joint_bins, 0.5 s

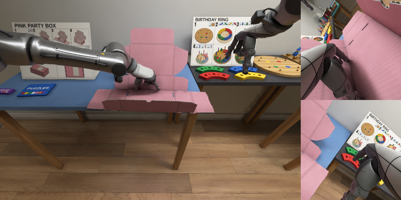R joints 89 87 -62 103 -93 77 -141, 590 -319 993, 0 0 -100, 100 0 0, 73, tips 9 -10 133, 16 112 134, 7 47 80, -11 43 71. L joints 98 52 -95 108 94 -30 -16, 662 15 817, 29 -2 -96, -4 100 -3, 66, tips 10 5 134, 16 -107 136, 7 -47 80, -11 -44 71. Torso joints 499. Base. Head 0 41. Camera 139 -1 1206, 75 0 -66, 0 -100 0

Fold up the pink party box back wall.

128 128 128 128 128 128 128 180 128 128 128 128 128 128 128 128 128 128 128 128 128 126 128 124 127 128 129 162 128 128 128 128 128 128 128 128 128 128 128 128 128 128 128 128 128 128
